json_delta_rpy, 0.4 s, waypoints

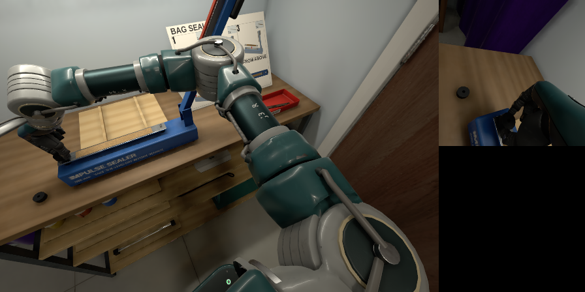R 598 104 99, 0 0 -100, 83 56 0, 11, tips 15 29 124, 16 66 125, 6 43 72, -10 40 65, -21 39 59. Base. Camera 115 -50 472, 51 -40 -77, -62 -79 0

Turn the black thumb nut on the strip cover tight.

{"arm": {"position": {"x": -2.0, "y": 0.7, "z": 0.5}, "rotation": {"roll": 0.0, "pitch": 0.3, "yaw": -48.2}, "grip": 0.00, "thumb": {"thumb_x": 1.6, "thumb_y": 12.0, "thumb_z": -3.5}, "index": {"index_x": 1.5, "index_y": -12.4, "index_z": -3.4}, "middle": {"middle_x": 0.0, "middle_y": 0.0, "middle_z": -4.1}, "ring": {"ring_x": 0.1, "ring_y": -0.2, "ring_z": -4.9}, "little": {"little_x": 0.8, "little_y": 0.5, "little_z": -3.6}}, "base": {"forward": 0.0, "left": -0.1, "turn_left": 0.0}}
